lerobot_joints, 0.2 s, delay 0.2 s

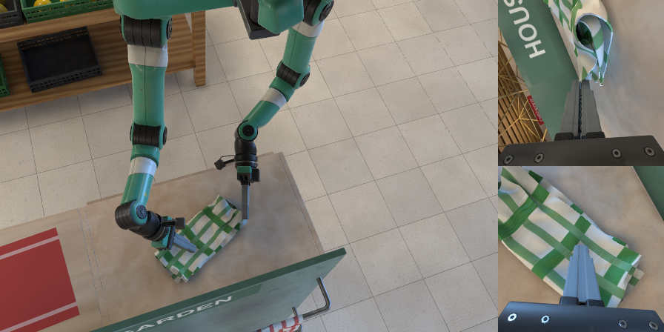R joints 20 20 81 -144 97 -82, 405 -198 1157, 23 54 -81, 92 -39 1, 0. L joints -53 -10 90 106 38 -20, 352 -26 1171, 93 -24 -29, -22 29 -93, 1. Torso joints 621. Base. Camera 810 -250 2488, -41 19 -89, 27 96 8
{"right_j1.pos": 20.3, "right_j2.pos": 19.9, "right_j3.pos": 81.0, "right_j4.pos": -143.9, "right_j5.pos": 97.0, "right_j6.pos": -81.9, "right_grip.pos": 0, "left_j1.pos": -52.9, "left_j2.pos": -9.6, "left_j3.pos": 90.4, "left_j4.pos": 105.9, "left_j5.pos": 38.1, "left_j6.pos": -19.9, "left_grip.pos": 1, "t1.pos": 620.7, "forward.pos": 0.0, "left.pos": 0.0, "turn_left.pos": 0.0}

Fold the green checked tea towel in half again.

{"right_j1.pos": 20.2, "right_j2.pos": 19.8, "right_j3.pos": 80.8, "right_j4.pos": -144.1, "right_j5.pos": 97.0, "right_j6.pos": -81.8, "right_grip.pos": 1, "left_j1.pos": -52.9, "left_j2.pos": -10.0, "left_j3.pos": 91.9, "left_j4.pos": 107.1, "left_j5.pos": 38.6, "left_j6.pos": -0.7, "left_grip.pos": 0, "t1.pos": 620.5, "forward.pos": 0.0, "left.pos": 0.2, "turn_left.pos": 0.0}
